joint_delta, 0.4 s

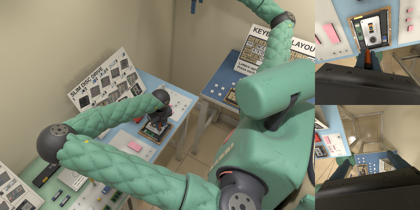R joints -27 88 54 104 95 -117 14, 543 -718 1226, 0 0 -100, 0 -100 0, 110. L joints 102 11 -113 124 -92 67 -102, 483 -136 898, 0 0 -100, -55 -84 0, 15. Torso joints 661. Camera 174 535 1978, 27 -57 -78, -90 -44 0

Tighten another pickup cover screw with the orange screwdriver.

L502501505500509505539493
